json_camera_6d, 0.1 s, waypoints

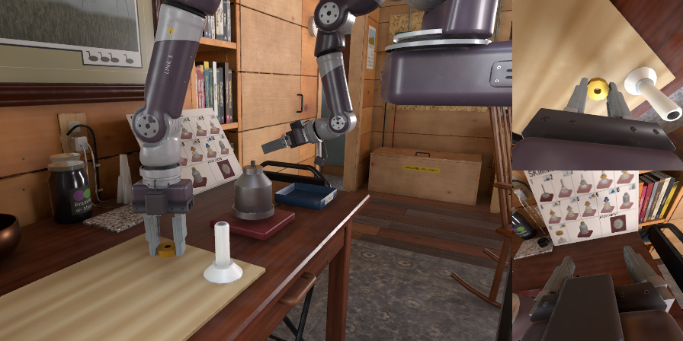R 58 -76 1075, -79 26 56, 52 -20 83, 94. L -160 139 633, 2 97 24, 100 0 -6, 36. Base. Camera 1103, -1 -97 -23
{"right": {"position": [0.058, -0.076, 1.075], "rotation": [-0.326, -0.945, -0.026, 0.522, -0.203, 0.828], "gripper": 0.094}, "left": {"position": [-0.160, 0.139, 0.633], "rotation": [0.060, -0.238, 0.969, 0.998, -0.003, -0.062], "gripper": 0.036}, "base": [0.000, 0.000, 0.000]}

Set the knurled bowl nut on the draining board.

{"right": {"position": [0.059, -0.076, 1.076], "rotation": [-0.328, -0.944, -0.019, 0.523, -0.199, 0.829], "gripper": 0.094}, "left": {"position": [-0.169, 0.158, 0.624], "rotation": [0.122, -0.232, 0.965, 0.993, 0.023, -0.120], "gripper": 0.025}, "base": [0.001, -0.001, -0.001]}
